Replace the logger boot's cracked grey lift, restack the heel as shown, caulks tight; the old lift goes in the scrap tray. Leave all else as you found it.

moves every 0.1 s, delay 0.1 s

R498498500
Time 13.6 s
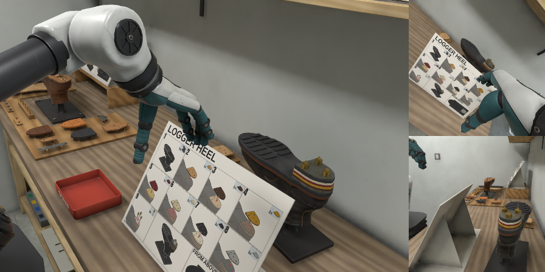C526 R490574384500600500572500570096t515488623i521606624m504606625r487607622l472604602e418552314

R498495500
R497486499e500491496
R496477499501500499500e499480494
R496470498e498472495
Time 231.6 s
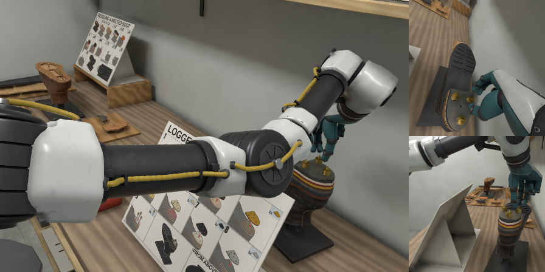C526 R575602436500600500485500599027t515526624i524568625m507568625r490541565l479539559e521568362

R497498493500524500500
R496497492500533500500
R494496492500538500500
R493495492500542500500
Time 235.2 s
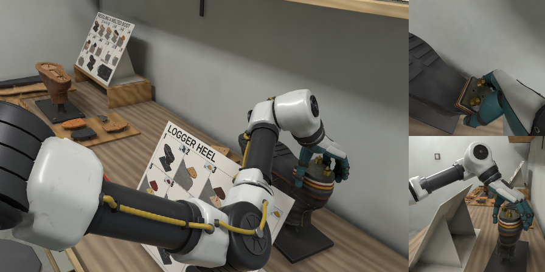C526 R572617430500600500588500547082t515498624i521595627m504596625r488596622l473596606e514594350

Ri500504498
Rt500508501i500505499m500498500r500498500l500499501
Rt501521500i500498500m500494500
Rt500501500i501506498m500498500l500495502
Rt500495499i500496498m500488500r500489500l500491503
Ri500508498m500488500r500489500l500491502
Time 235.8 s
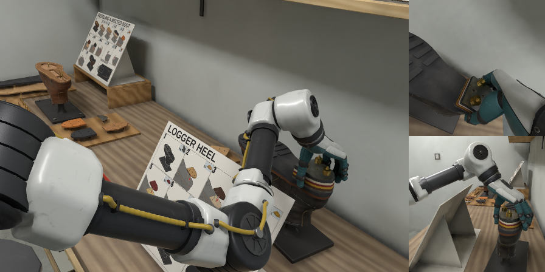C526 R572617430500600500588500547074t515505625i521595627m504592625r488594622l472595607e514594350

Ri500508498m500489500r500489500l500492501
Rt501515501i500499501m500499500r500504500l500504499
Rt502530499i500485503m500497499
Rt502539495i500479503m500494498
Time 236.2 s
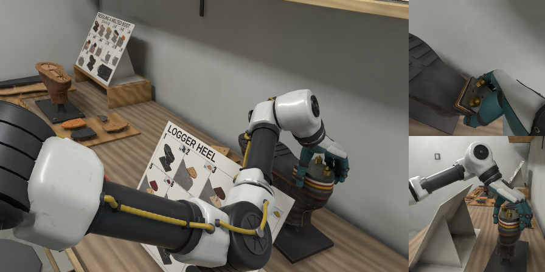C526 R573617430500600500588500547076t515502625i521601626m504584626r488584622l472586609e515594350

Rt502533495i500488501m500493499
Rt502528497i500491501m500493499l500499500
R498499499500500499500t502522498i500495500m500495499r500499500
Rt501516500i500499500m500497500
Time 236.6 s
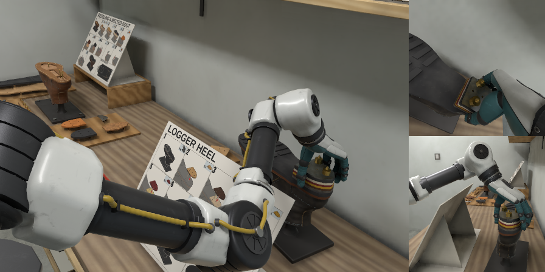C526 R573617430499600500588501547070t514505625i521593628m504587625r488590622l472591608e515593350

Rt501510500i500502499m500498500
Rt501506500i500504499m500499500
hold
Ri500502499l500500501
Rt501506500
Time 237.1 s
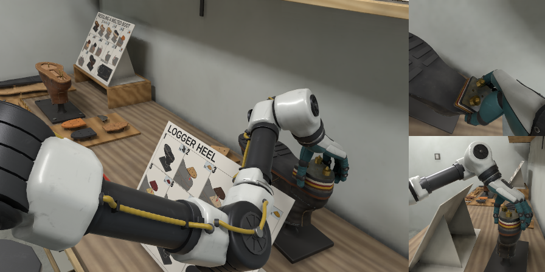C526 R572617430500600500588500547071t514505625i521595627m504588625r488589622l472591608e514594350

R499497500t501506500i500501499m500498500
R499494499t501507500i500501499
R499493499t501509500i500501499m500497500
R499493499t501510500i500501499
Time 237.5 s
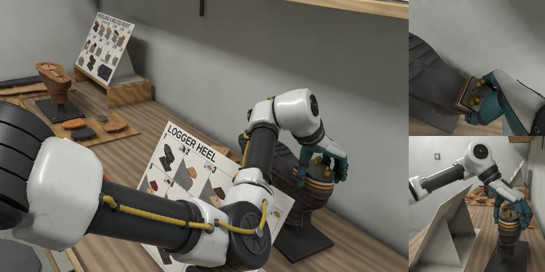C526 R572616430500600500588500547069t514506625i521593628m504588625r488589622l472591609e514593350

Rt501512500i500499499m501496499r500499500
Rt501511500i500499499m501496500r500498500l500498500
Rt501512499i500498499m500494499
Rt501513499i500497499
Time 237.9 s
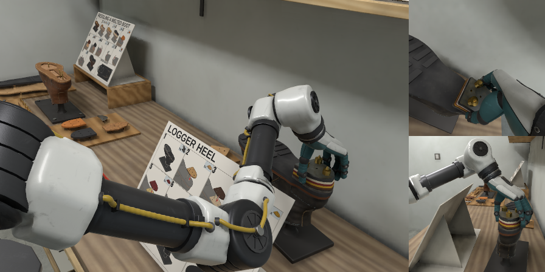C526 R572615430500600500588500547065t515509625i521592628m504587625r488588622l472590609e515593350

Rt501514499i500496499m500494499r500499500
Rt501515499i500496499m500493499r500498500l500499500
R499498499t501515499i500496499m501491499r500497500l500498500
R499497500r500497500l500497500
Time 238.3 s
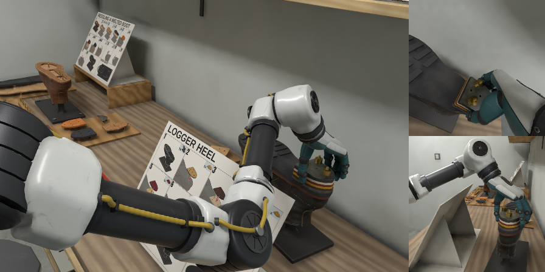C526 R572615429500600500588500547060t515512624i521589627m503585625r488587622l472588609e515593350

R500496500t501515498r500497500
R499496500t502517498i500496500m500491499r500497500l500498500
Rt502519497i500495499l500498500
Rt502520497
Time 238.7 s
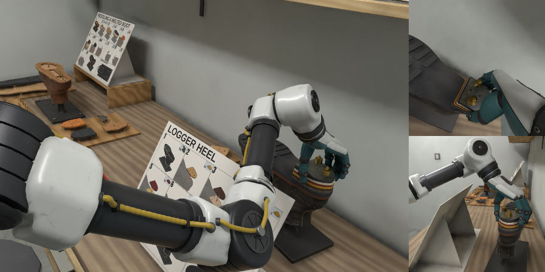C526 R572614429500600500588500547059t514512624i521587626m504584625r488583622l472585609e515593350

R499496500i500494500m501490499
Rt502521497i500493500m501489499l500499500
Rt502518498i500494500m501490499
Rt501508500i500497500m500496500r500499500
Rt500500499i500501500m500500499r500501500l500501500
Rt500498500i500503500m500502500r500503500l500504500
Rt500497500i500505500m500504500r500505500l500506500
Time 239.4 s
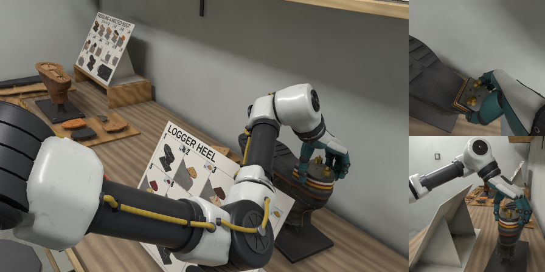C526 R572614429500600500588500547065t514508624i521589626m503587626r488583622l472583609e515593350

Rt501489500i500510500m500510500r500512500l500513497
Ri500506500m500508499
Rt501493500i500500499m501504499
hold
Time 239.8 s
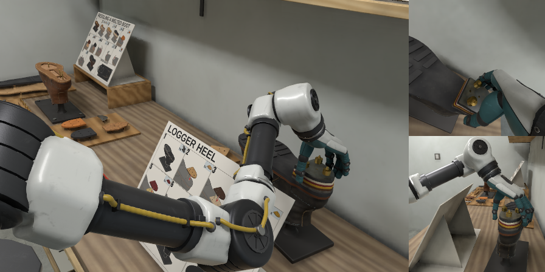C526 R572614430500600500588500547083t515498624i521598626m503596625r488595622l472596606e515593350

Rl500499500
Ri500501500
R499499499l500500501
R499500499
R498502499
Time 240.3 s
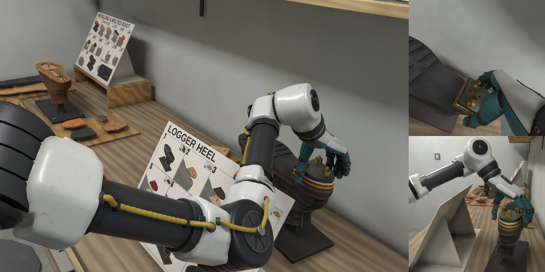C526 R572614429500600500588500547083t515498624i521596625m504596625r488596622l472596606e515593350

R498504499500500499500
R499504500
R499503500501500499500
hold
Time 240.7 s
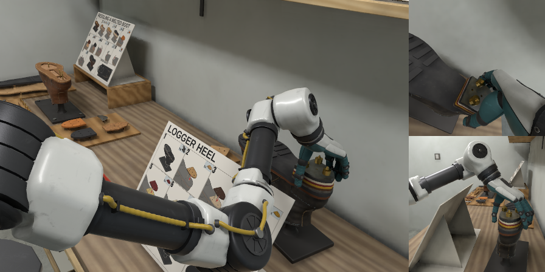C526 R572616430501600500588499547083t515498624i521596625m504596625r488596622l472596606e515594350

hold
hold
Rt500504500i500496500m500496500r500498500l500493502
Rt500512500i500487500m500488500r500489500l501487503
Rt500512500m500488500
